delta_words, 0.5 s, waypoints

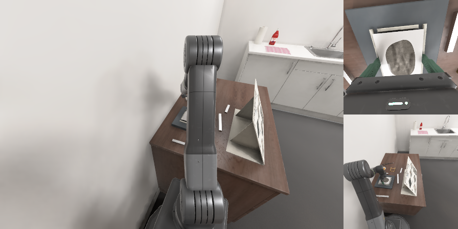R 150 614 655, 1 100 0, 43 0 90, 108. Base. Head 22 42. Camera 660, 0 67 74, 100 0 0

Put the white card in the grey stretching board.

R right 0 tipaway 0 close 6 B500500500
